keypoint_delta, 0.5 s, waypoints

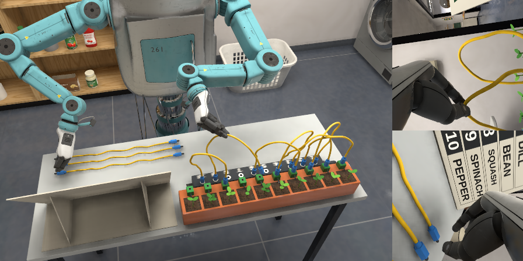R -501 937 726, -55 82 -14, 22 -2 -98, 12, tips 15 28 124, 15 66 125, 6 44 74. L 75 726 677, 76 50 -41, 28 32 91, 0, tips 16 -38 125, 17 -52 126, 6 -45 63. Base. Camera 987, -1 72 69, 100 1 0

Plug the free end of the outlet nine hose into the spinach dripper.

R500500500499500504501500495t500500500i500500500m500500501 L499501501500499499500499499t505460477i509539474m500501500 B500500500
